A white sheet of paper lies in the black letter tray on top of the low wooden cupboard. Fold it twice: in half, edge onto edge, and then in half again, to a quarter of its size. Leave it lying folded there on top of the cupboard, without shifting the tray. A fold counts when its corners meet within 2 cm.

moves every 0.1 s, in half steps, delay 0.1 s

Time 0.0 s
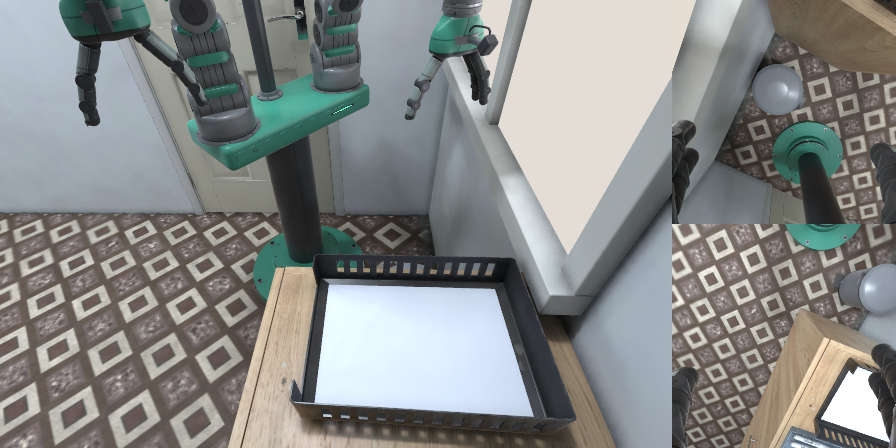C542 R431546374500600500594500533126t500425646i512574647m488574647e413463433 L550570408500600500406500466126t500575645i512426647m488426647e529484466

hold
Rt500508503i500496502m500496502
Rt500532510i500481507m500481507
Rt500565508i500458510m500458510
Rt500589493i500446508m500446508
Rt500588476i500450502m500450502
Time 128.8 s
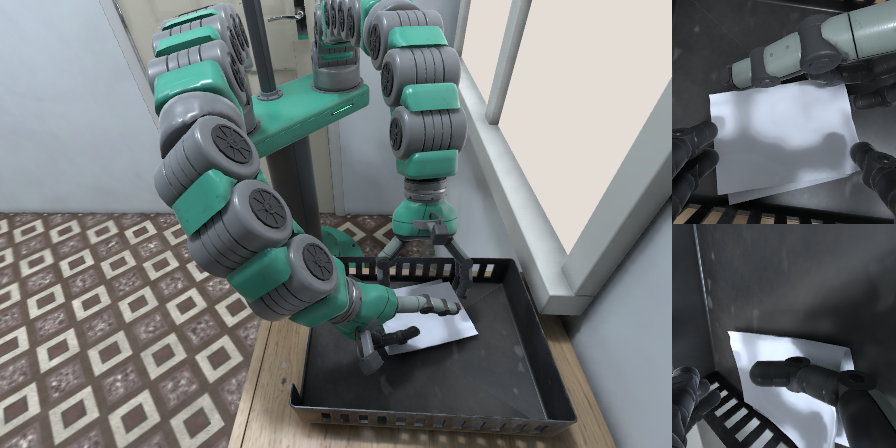C542 R521619321563577515423564494067t500425646i512487626m488531647e456537364 L528612335496591459400496502103t500561645i512441647m488441646e520538425

L505516497496512531500
L503518498498512530500
L502522499498508523500
L506516501498504515500
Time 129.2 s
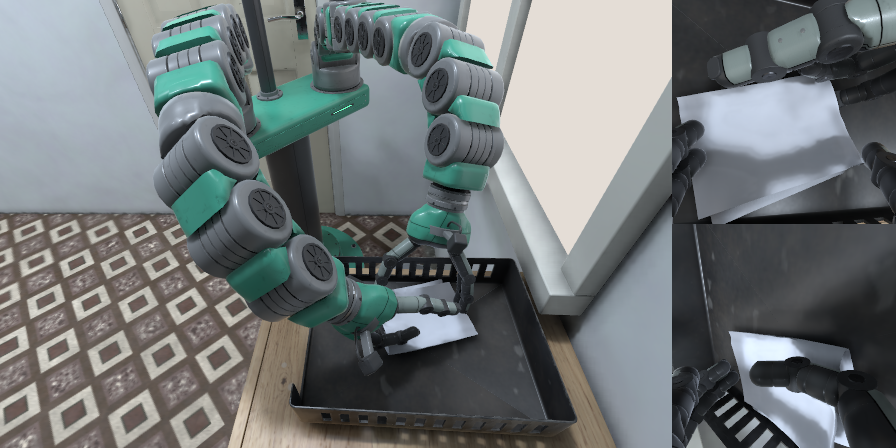C542 R521619321563577514423564494067t500425646i512487626m488531647e456537364 L527616335473587459404476511120t500569645i512432647m488432646e532548425

L503510501
R499500503
R497502507500504500500 L497504499501500502500
R496502512503508501500
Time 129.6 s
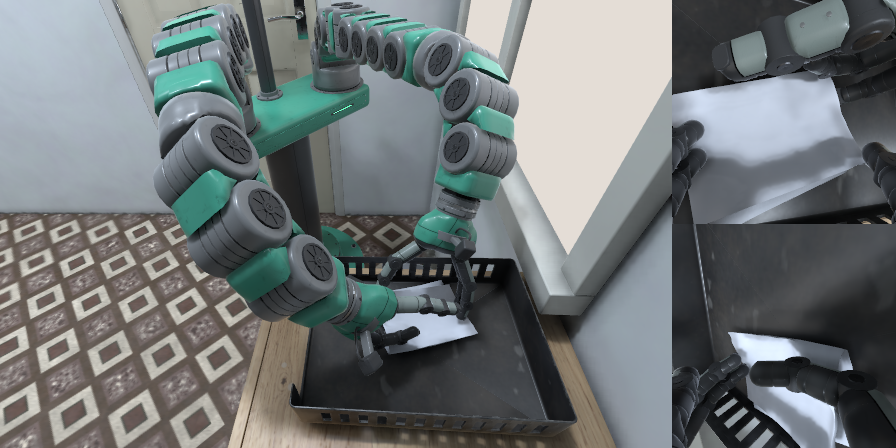C542 R521619321563577515423564494067t500425646i512487626m488531647e456537364 L528618335467585459406470513120t500569645i512432647m488432646e536552425

R495500515503508501500
R496500517503508501500
R496500517503508501500
R497498514503506501500 Lm500500501
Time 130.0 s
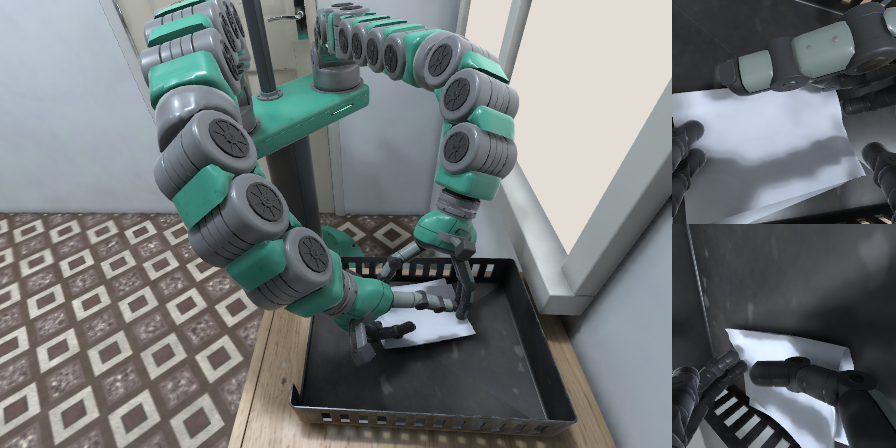C542 R520619324563576512423564499067t500425646i512487626m488531647e454534366 L528618335467585459406469513120t500569645i512432647m488432646e536552425

R496500509503504501500
hold
hold
hold
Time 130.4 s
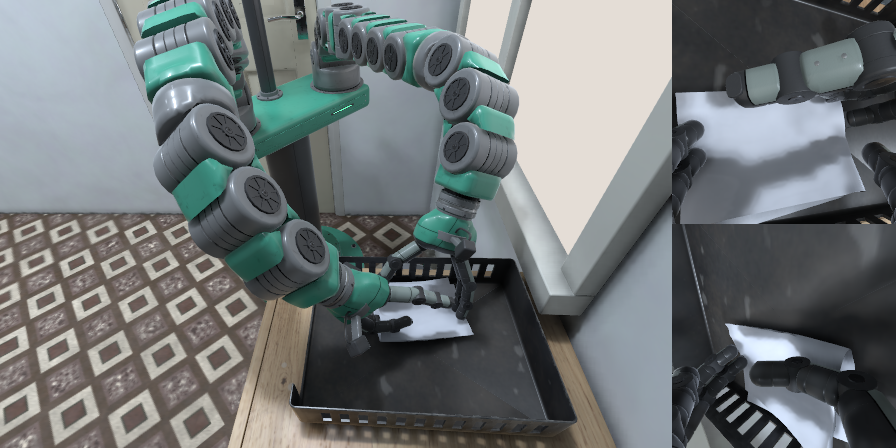C542 R519619326564576511423564503067t500425646i512487626m488531647e453532367 L528618335467585459406469513120t500569645i512432647m488432647e536552425

Lm500501500
R501500494500498500500
R505500485497492499500
R508502479497488499500
R510500475494488499500
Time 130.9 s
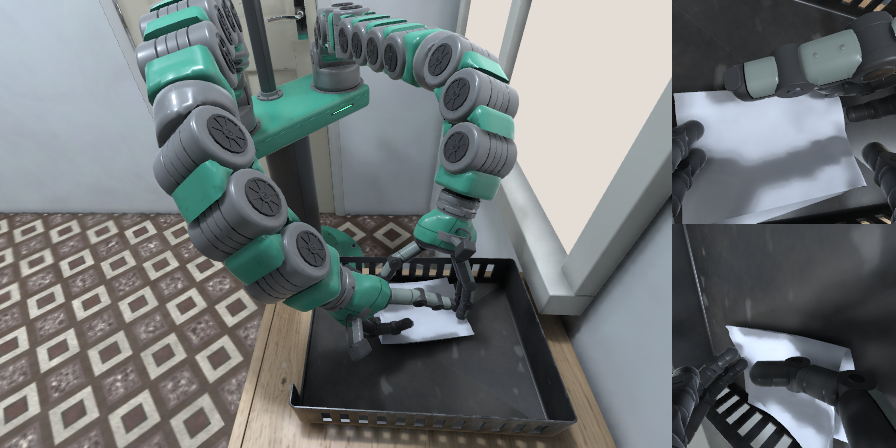C542 R520619325563576512423564501067t500425646i512487626m488531647e454533366 L528618335467585459406469513120t500569645i512432647m488432647e536552425

R506498480494490499500
R504500491
hold
hold
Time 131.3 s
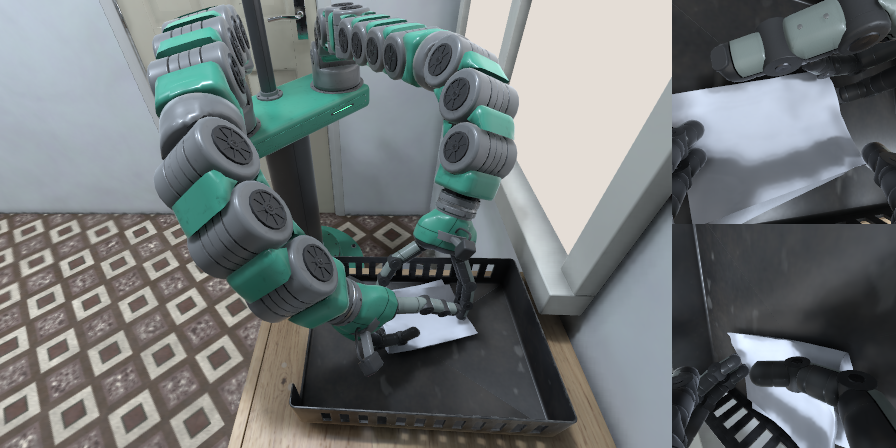C542 R521619321563577515423564493067t500425646i512487626m488531647e456538363 L528618335467585459406469513120t500569645i512432647m488432647e536552425

Lm500501500
hold
hold
L502498499500508496500t500494500i500506500m500506500
L505490497499514491500t500488500i500511500m500511500
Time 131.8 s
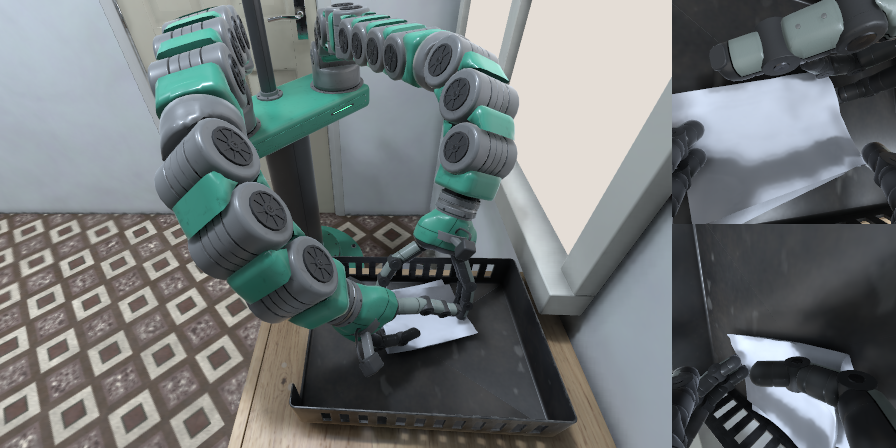C542 R521619321563576514424564493067t500425646i512487626m488531647e456538363 L528618335467585459406470513120t500569645i512432647m488432646e536552425

L508490495496518486500t500488500i500512500m500512500
L511496495492520479500t500492500i500511500m500512500
L513508499491520475500t500495500i500511500m500511500
L512512500489520471500t500496500i500505500m500505500
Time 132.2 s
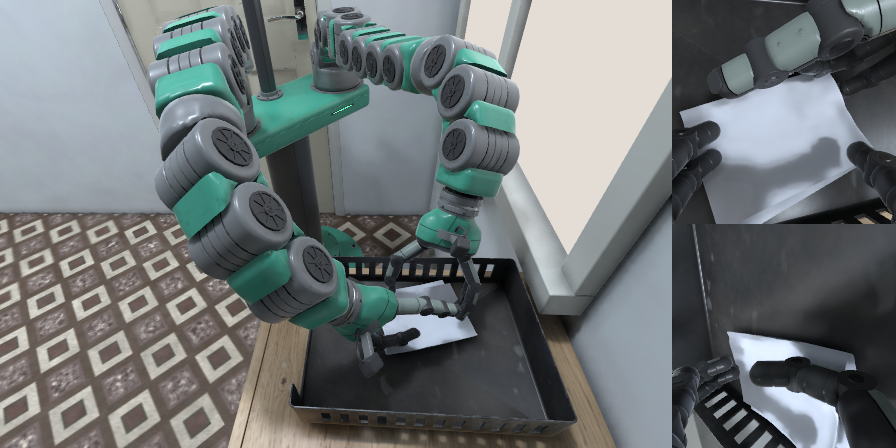C542 R521619321563576514424564493067t500425646i512487626m488531647e456538363 L530617334472587460405482527094t500556645i512446647m488446647e535556423

L511512498490514473500t500495500i500505500m500504500
L506516501492510479500t500502500m500503500
L506516501496506486500t500492501i500511500m500512500
L504518502498502489500t500498500i500501500m500501500
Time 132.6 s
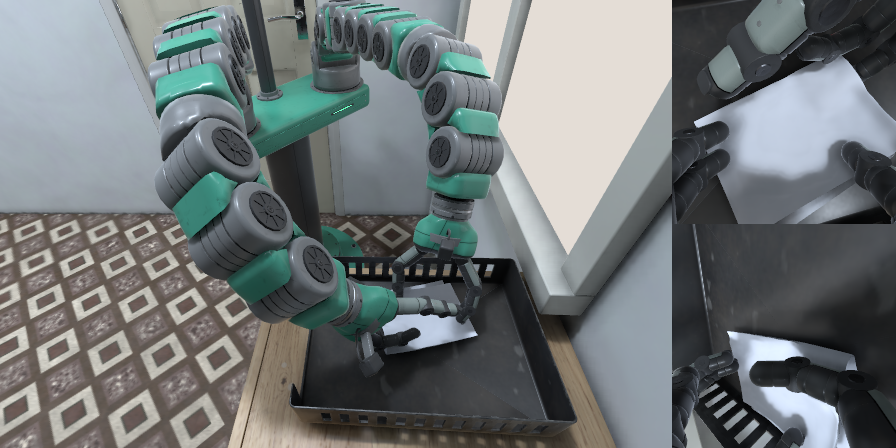C542 R521619321563576514424564493067t500425646i512487626m488531647e456538363 L532620334482588456407500537085t500554645i512452647m488452646e530547425

L500520500496502490500t500493500i500504500m500504500
L498518501496502493500t500499500i500496500m500495500
L498514501498500494500
L500508500t500501500
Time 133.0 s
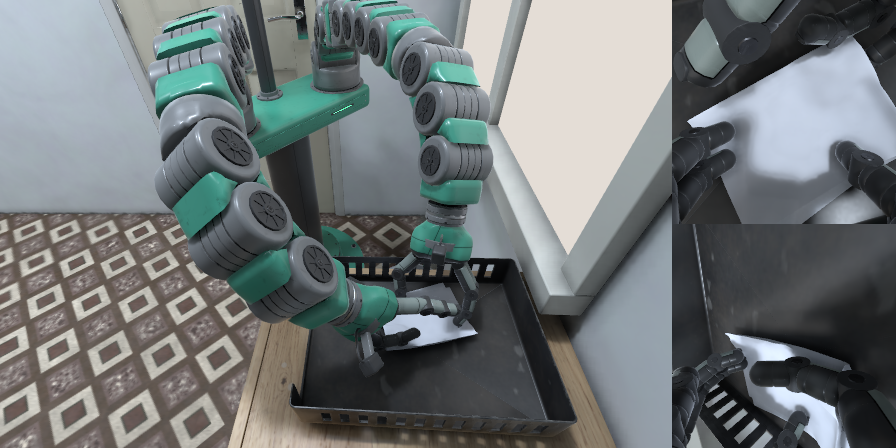C542 R521619321563576514424564493067t500425646i512487626m488531647e456538363 L532623334487588455408506538077t500548646i512455647m488455646e528546425

hold
hold
hold
L500508500501500502500
L500508500502500503500t500501500
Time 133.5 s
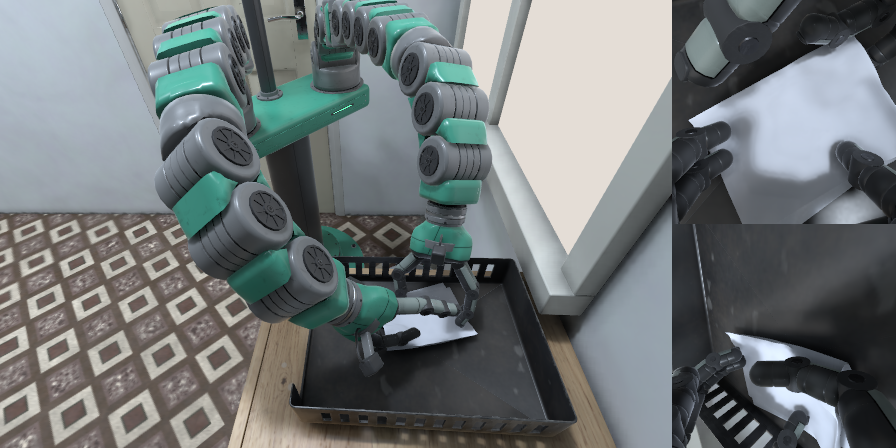C542 R521619321563576514424564493067t500425646i512487626m488531647e456538363 L533624334487588455408506538079t500549645i512453647m488453647e528546425

hold
L500508500501500502500m500498501
hold
hold
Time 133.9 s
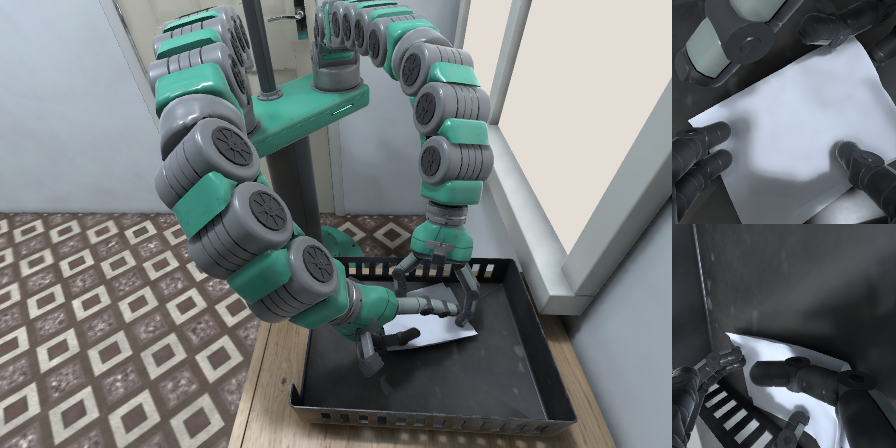C542 R521619321563576514424564493067t500425646i512487626m488531647e456538363 L533624334486588455408505538080t500549646i512453647m488453646e528546425

L498508501501500502500
L497508499500500500500
Lm500497501
R498500501
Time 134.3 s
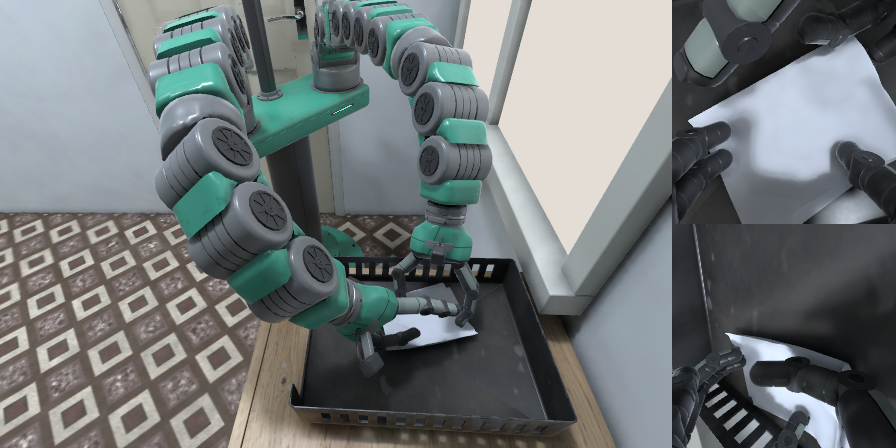C542 R521619321563576514424564493067t500425646i512487626m488531647e456538363 L533624334487588455408506538080t500549645i512453647m488453647e528546425

R499500506503504501500 L500508500
R498500511506506501500 Lm500497500
R497500514506508501500
R495498515504508500500
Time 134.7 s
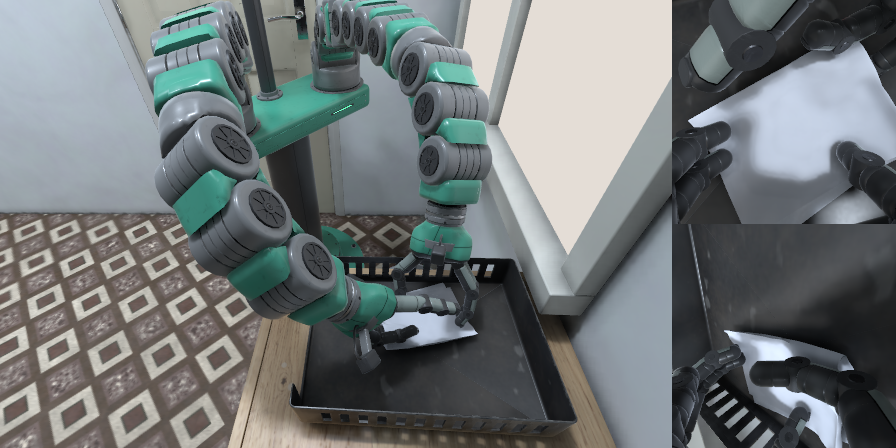C542 R520619322563576514423564497067t500425646i512487626m488531647e456537364 L533624334487588455408506538080t500549645i512453647m488452647e528546425

R495498515504508500500
R495498515503506501500
R496500512503506501500
R496500512503506501500
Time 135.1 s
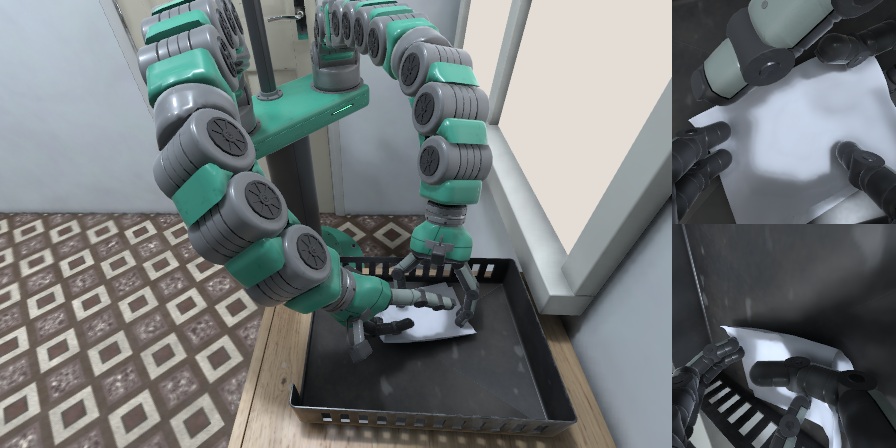C542 R520619325564576512423564503067t500425646i512487626m488531647e454534366 L533624334487588455408506538080t500549645i512453647m488452647e528546425

hold
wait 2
Lm500496500
hold
R501502494498498501500
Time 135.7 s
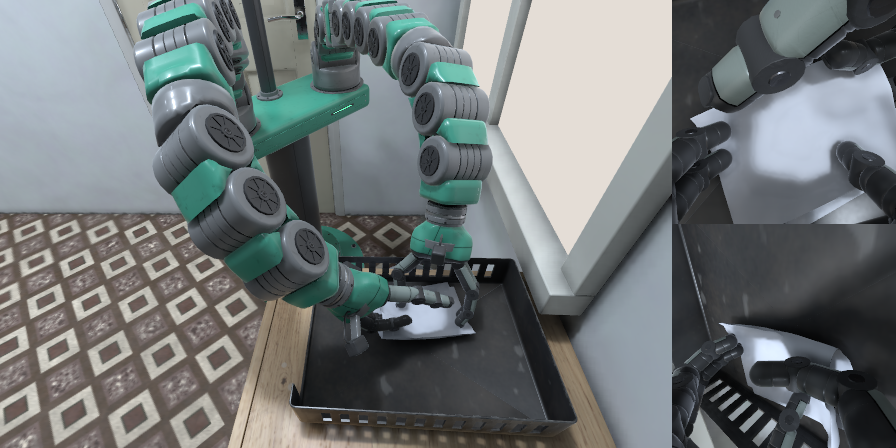C542 R519619327564576512423564505067t500425646i512487626m488531647e453532367 L533624334487588455408506538080t500549645i512453647m488452646e528546425

R504502488497494499500
R505502482497492499500
R505500482497492499500
R506498480497494499500 Lm500498501
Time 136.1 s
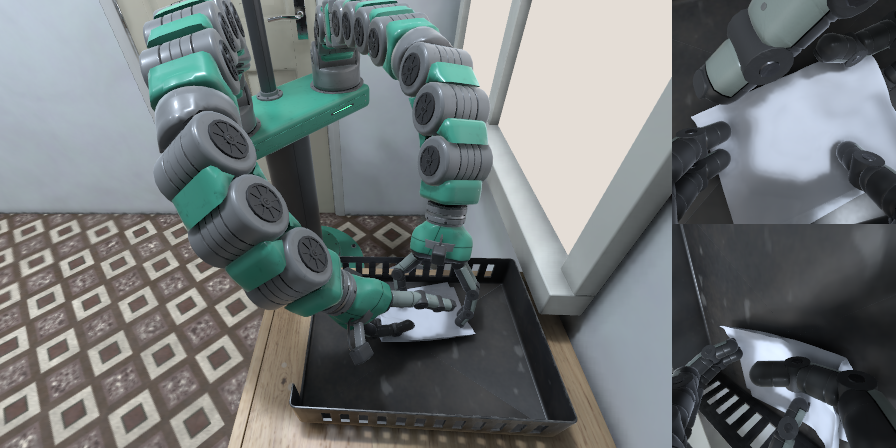C542 R520619324563576514423564501067t500425646i512487626m488531647e454534366 L533624334487588455408506538080t500549645i512453647m488451646e528546425

R505498485
R504500491500498500500
hold
Lm500498500
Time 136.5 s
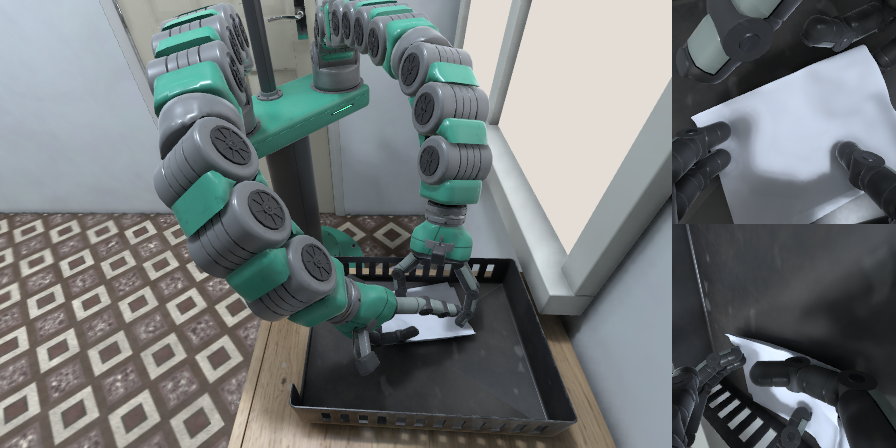C542 R521619321563576515423564499067t500425646i512487626m488531647e456537364 L533624334487588455408506538080t500549645i512453647m488451647e528546425

hold
Lt500504501i500496500m500495500
L500498500503502501500t500511501i500491500m500489500
L500490500504504500500t500513500i500490500m500486500
L497486502505510497500t500512499i500493500
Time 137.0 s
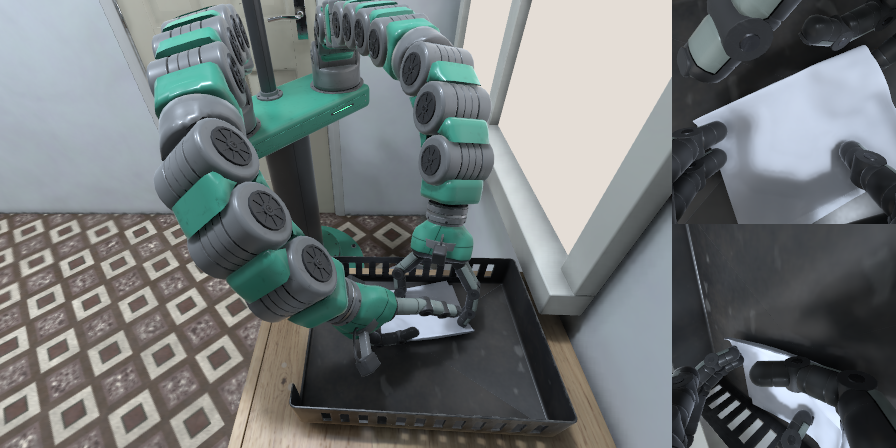C542 R521619321563576515423564499067t500425646i512487626m488531647e456537364 L533623334487589456408505539091t500555646i512447647m488445647e528546425

L494490506508516497500t500504499m500498500
L494498506508514497500t500499500m500503500
L494512506506510498500t500497500
L496514500503506501500
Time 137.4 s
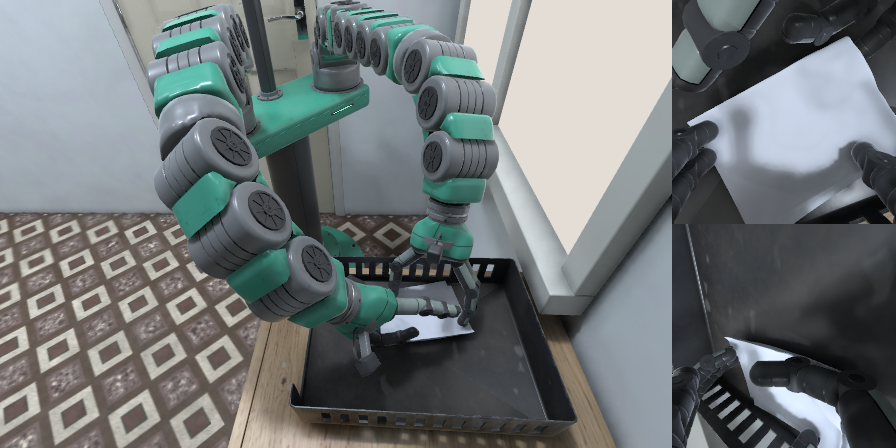C542 R521619321563576515423564499067t500425646i512487626m488531647e456537364 L531622335485591462412505547102t500560646i512443647m488441647e529549423

L500516500
L501514502t500497500i500501500m500501500
Lt500494501i500504501m500504501
Lt500490501i500507501m500507501
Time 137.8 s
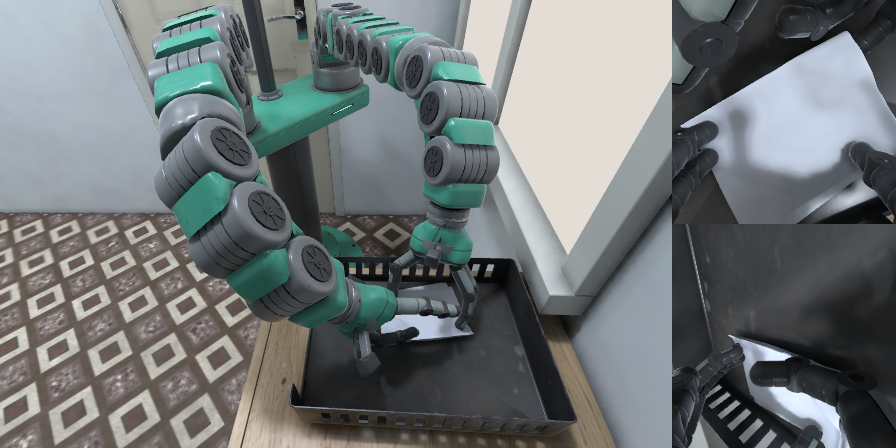C542 R521619321563576515423564499067t500425646i512487626m488531647e456537364 L531624335483591463413504549100t500559645i512443647m488441647e529553423

hold
Lt500493501i500503500m500506501
Lt500497500m500504500
R498500501500502500500 Lt500499500i500498499m500502500
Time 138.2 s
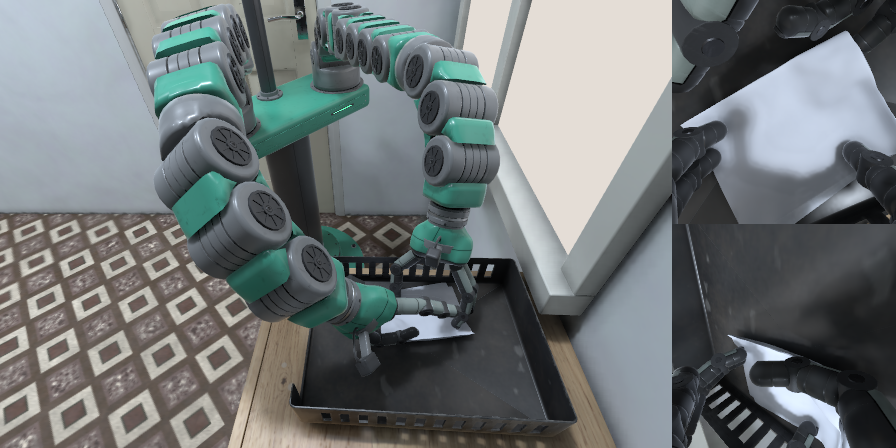C542 R521619321563576515423564499067t500425646i512487626m488531647e456537364 L531624335483591463413504549091t500554646i512449648m488444647e530552423

R497500507503506501500
R494500513504508500500
R492500514504510500500 Lm500503500
R494500516506510501500 Lm500502500
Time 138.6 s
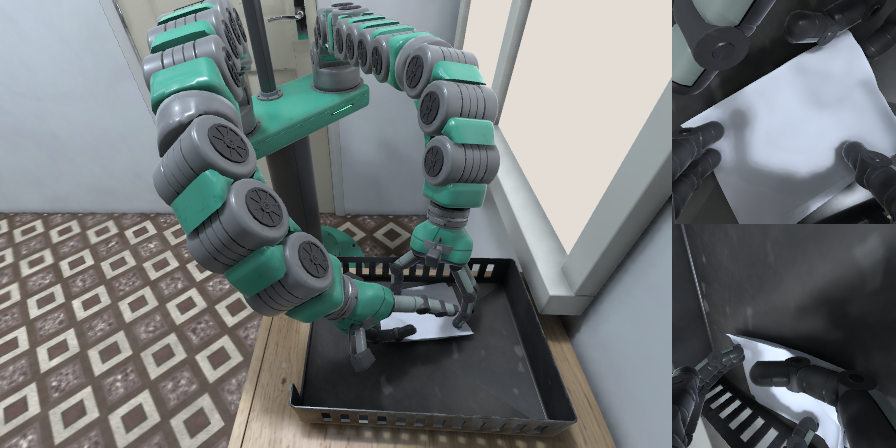C542 R520619323564576513423564503067t500425646i512487626m488531646e455536365 L531624335483591463413504549092t500554646i512447647m488444647e530552423

R494500516506508501500
R494498516504508500500 Lt500500499
R494500516504508500500
R495502515506508501500
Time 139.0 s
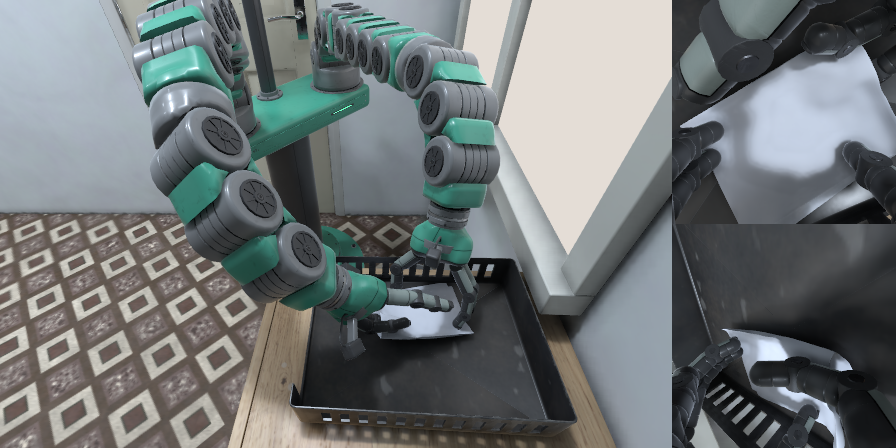C542 R519619326565575511424564511067t500425646i512487626m488531646e452533367 L531624335483591463413504549092t500554645i512447647m488444646e530553423

Lt500500501
hold
hold
L498508501
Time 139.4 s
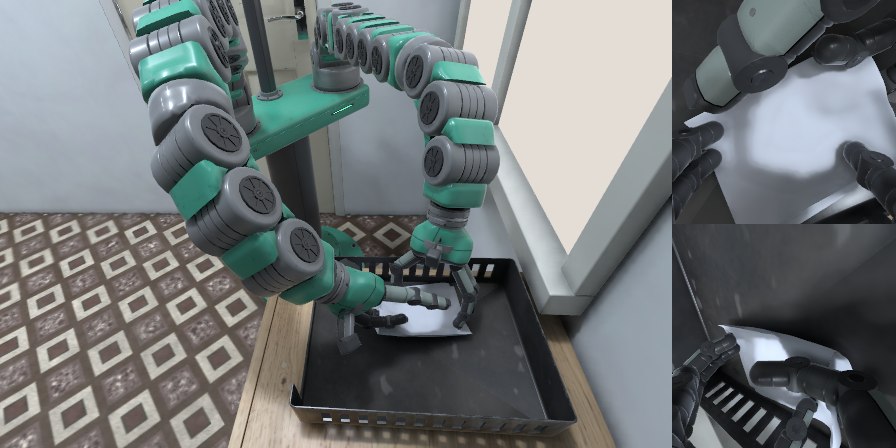C542 R518619328565576511424563514067t500425646i512487626m488531646e451531368 L531624335483591463413504549092t500555646i512447647m488444646e529552423

R500500500
L498504501
L498492501
L498478501499498498500
L498466504
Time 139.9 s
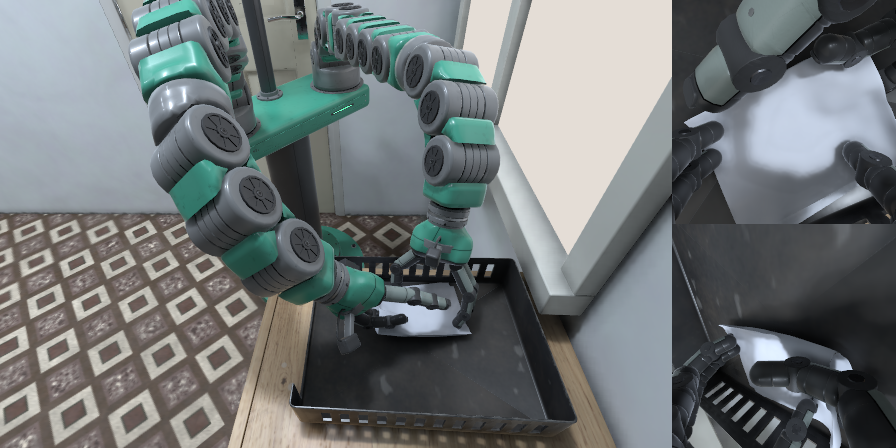C542 R518619328565576511424563514067t500425646i512487626m488531646e451531368 L531623335483591463413504549092t500554646i512447647m488445647e529552423

L496460509500496500500t500502500i500498500
L495454515500492500500t500504500i500496500m500497500
L493454519500488500500i500496500
L494476513
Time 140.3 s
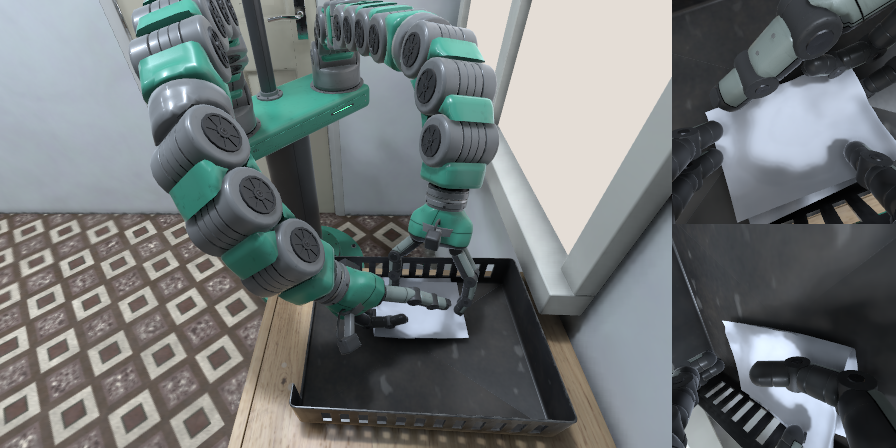C542 R518619328565576511424563514067t500425646i512487626m488531646e451531368 L531615337485591462411505546094t500556646i512446647m488445647e528542425

hold
hold
hold
hold
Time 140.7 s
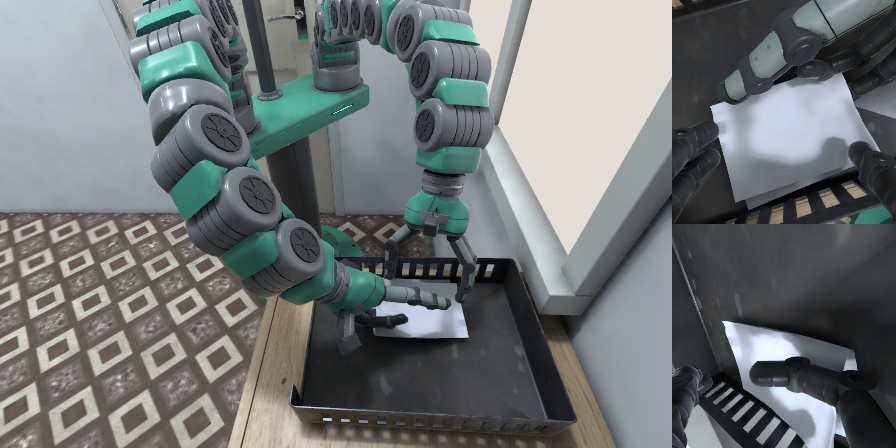C542 R518619328565576511424563514067t500425646i512487626m488531646e451531368 L530612339486591461410505543098t500558646i512443647m488443647e527537427

hold
R500500493500498500500 L496496505502494499500
R500500488497496499500 L493494511502490499500
R500500486497496499500 L491494515503488498500
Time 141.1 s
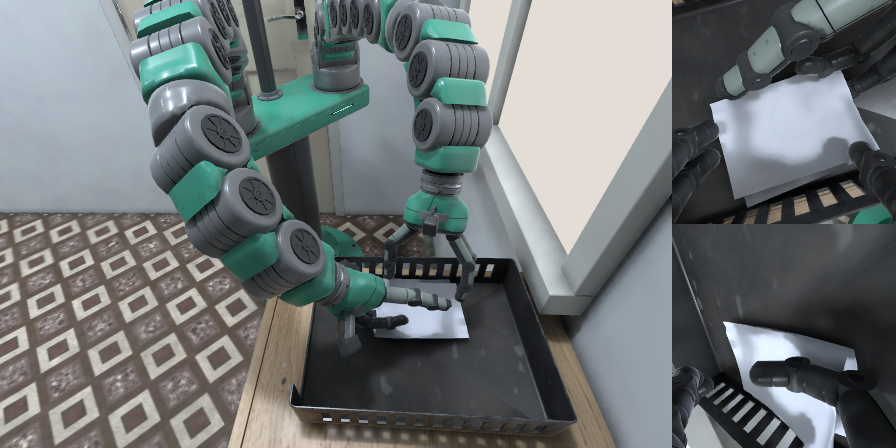C542 R518619327564576512424563513067t500425646i512487626m488531646e452532368 L529611339488591461409505540098t500558646i512443647m488443647e526537427

R500502488497496499500 L492494514503488498500
L492492510503486498500
R500502500 L490498511504486500500
L490506511504486500500
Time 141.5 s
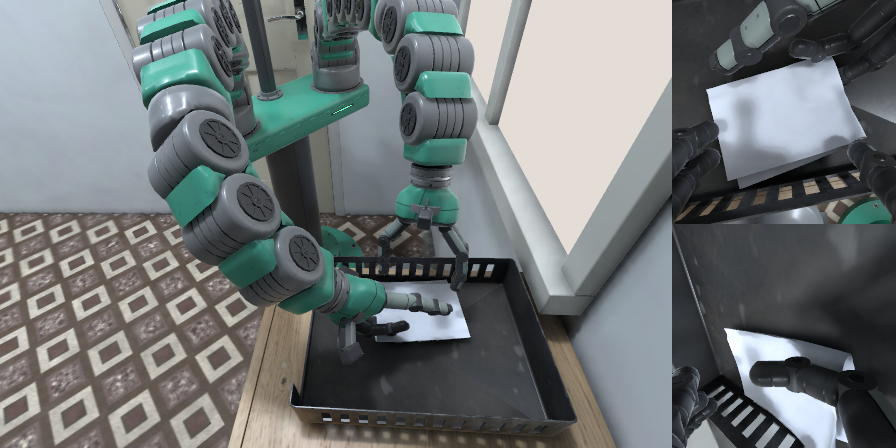C542 R518619325564576512424564510067t500425646i512487626m488531646e452533366 L528611342492592463405505532098t500558646i512443647m488443647e523531429

L492510510503486498500
R500500500 L496514505502490499500
L497514502
L500516500500498500500
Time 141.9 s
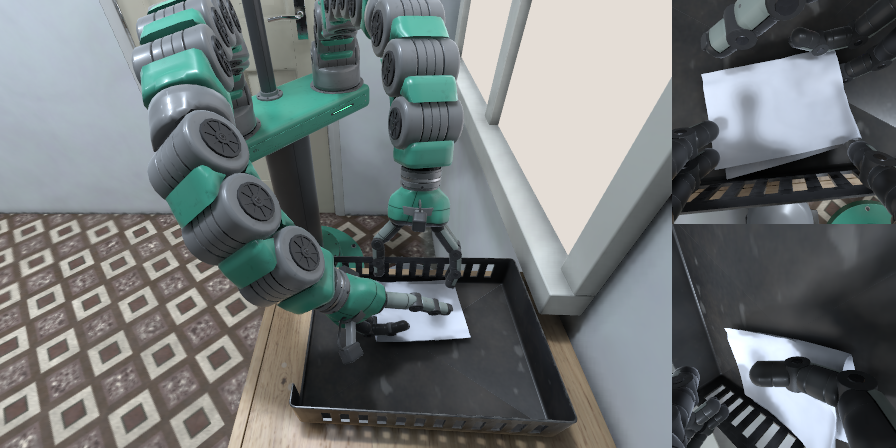C542 R518619325564576512424564510067t500425646i512487626m488531646e452533366 L527613344496593464403505524098t500558646i512443647m488443647e519530429

L499516498502498499500
hold
hold
L500500500
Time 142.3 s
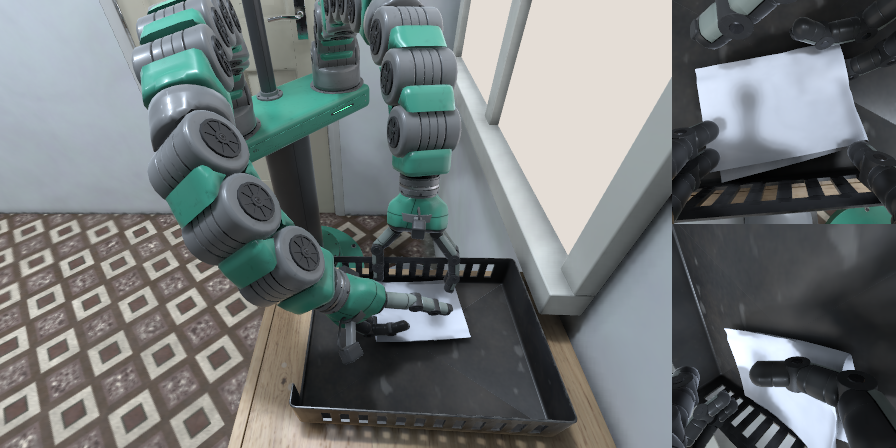C542 R518619325565576512424564510067t500425646i512487626m488531646e452533366 L526615344496593464403505523098t500558646i512443647m488443647e519532429

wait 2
L499502498
L498504497498498501500
R499500503 L498506494
R499500506 L499504491
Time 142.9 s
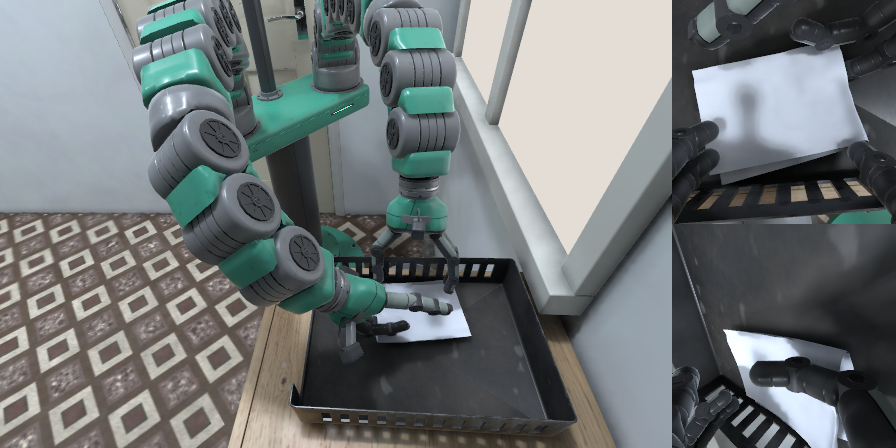C542 R518619325565576512424564510067t500425646i512487626m488531646e452533366 L526616343496593464403505522098t500558646i512443647m488443647e519532428

R500500507503502501500 L499502491
R500502507 L499498491
R500502507 L499496491497498499500
R498500508500502500500 L499498491
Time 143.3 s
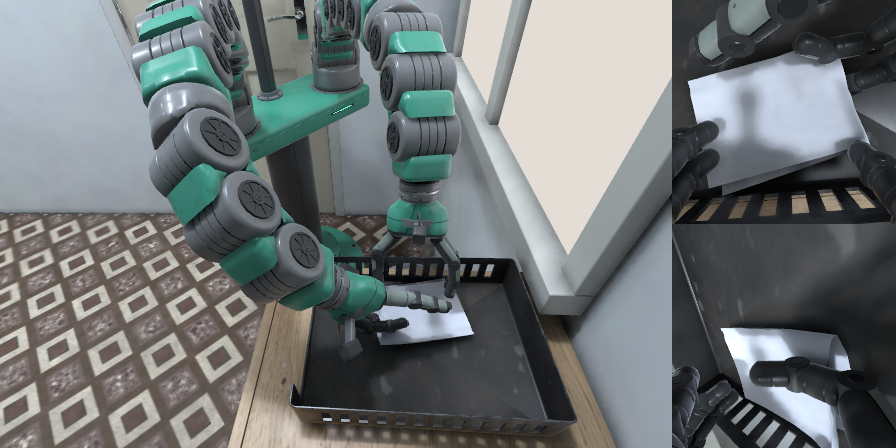C542 R518619326564576512424563512067t500425646i512487626m488531646e452533367 L526616341496593464403505522099t500558646i512443647m488443647e519534427

R500500507 L500498493498498501500
R499498506502502499500 L500498493
Lt500500499
R500498500500502500500
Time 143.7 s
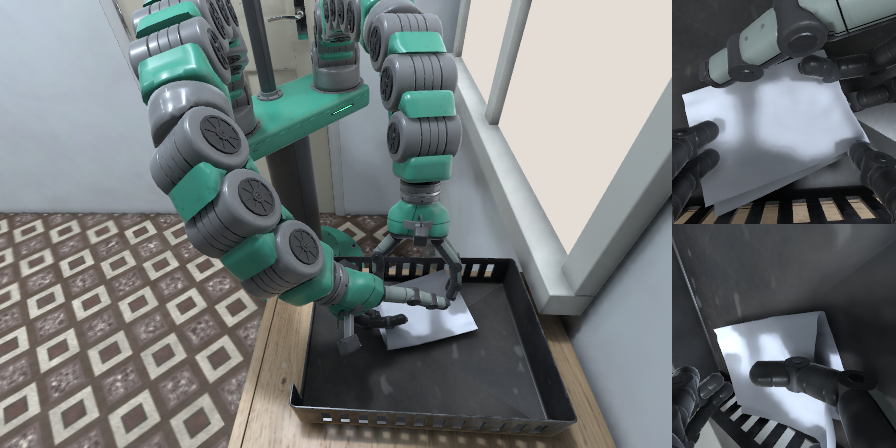C542 R518619328565575512424564513067t500425646i512487626m488531646e451532368 L526616340496593463402505521099t500558646i512443647m488443647e519535427

hold
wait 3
R499500498
R499498498
hold
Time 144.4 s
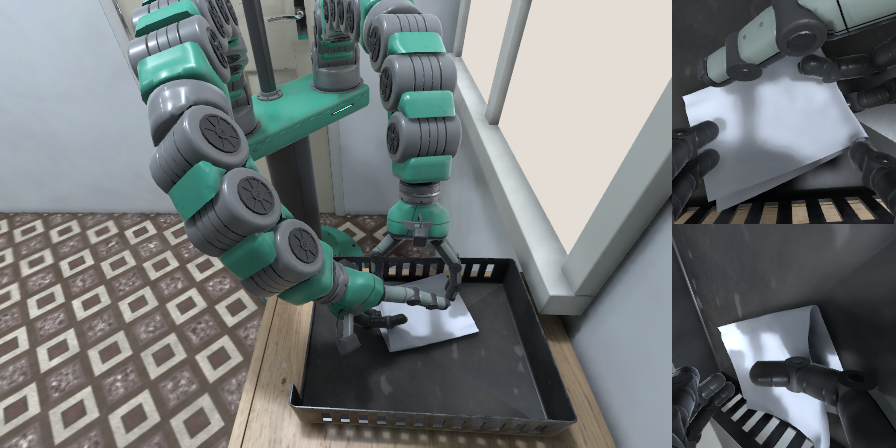C542 R518619328565575511424563514067t500425646i512487626m488531646e451531368 L526616340496593462402505521099t500558645i512443647m488443647e519536427

hold
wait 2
L499492503
L500484504499498498500
L500480500499496498500
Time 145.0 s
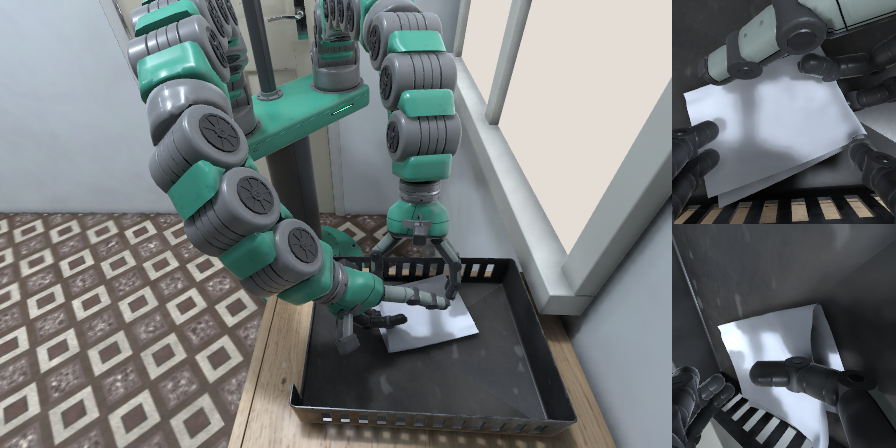C542 R518619328565575511424564514067t500425646i512487626m488531646e451531368 L526615340497593462402505521099t500558645i512443647m488443647e519535427

L498480497500496500500
L498486489500496500500
L499492487500496500500
L496498483497496499500
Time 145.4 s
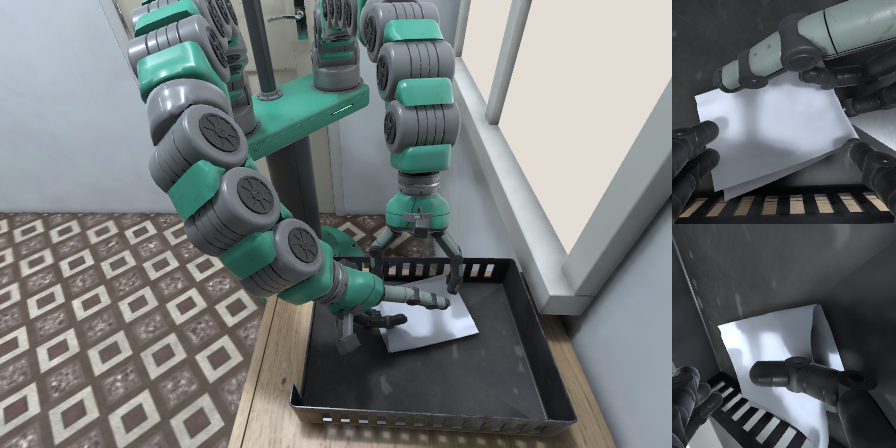C542 R518619328565575511424564514067t500425646i512487626m488531646e451531368 L526612339498593462402505518099t500558645i512443647m488443647e518533427

L496502483496496500500
L498512489
L501516497
L500518500
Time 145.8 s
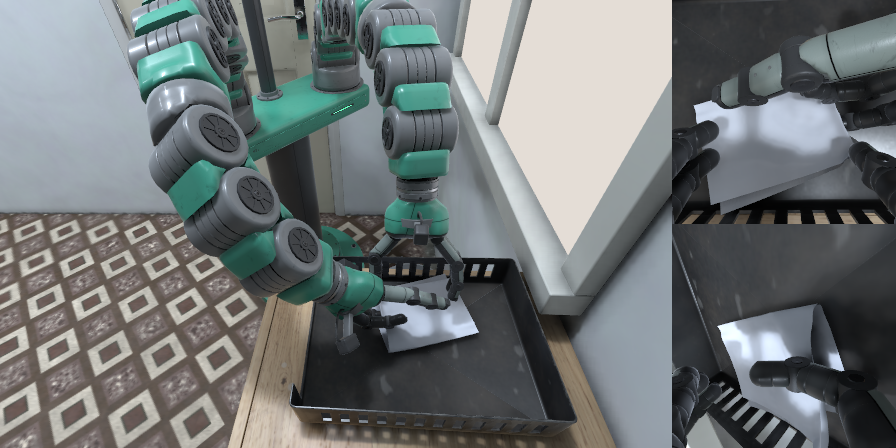C542 R518619328565575511424564514067t500425646i512487626m488531646e451531368 L525612336499592461401505516099t500558645i512443647m488443647e517536425

L498516501
R500498500498498501500 L498516501
R502496499498494501500 L497514502
R503496501498494501500 L497514502
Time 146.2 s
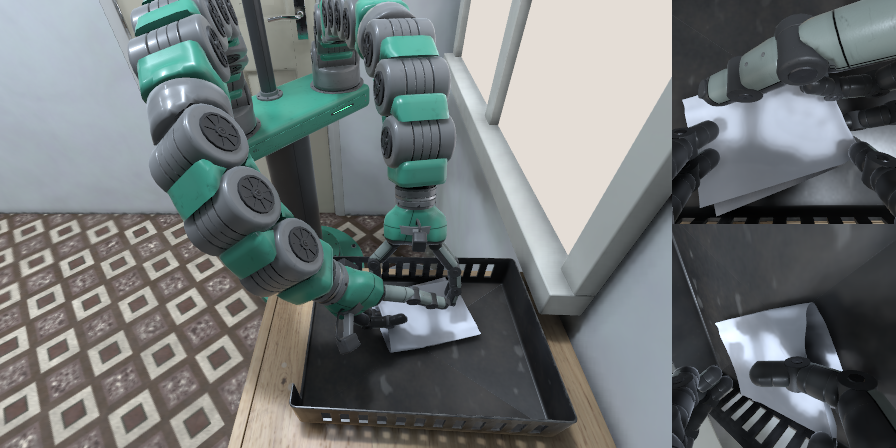C542 R518619328564576511424563512067t500425646i512487626m488531647e451531368 L525616336499592461401505516099t500559645i512443647m488443647e517538425

R503496501497494499500 L498512501t500500501
R502496503497494499500 L500508500
R501496502497494499500
R501498502498496501500
